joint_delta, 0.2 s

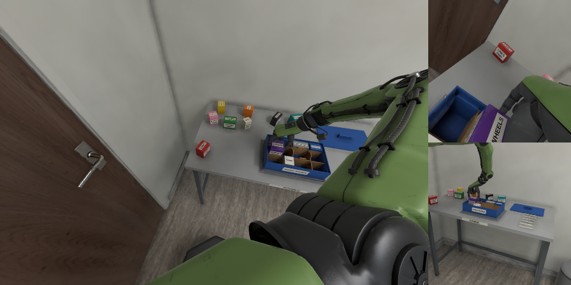R joints -56 107 77 42 63, 390 -492 100, 0 -1 -100, 61 79 -1, 39, tips 16 9 125, 15 83 126, 7 44 67, -10 41 59. Torso joints 754. Base. Head -25 52. Camera 118 -32 682, 56 -26 -79, -42 -91 0

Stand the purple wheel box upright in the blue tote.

R500501500501501485t501506500i500495500m500500500r500500500 T495 B500500500
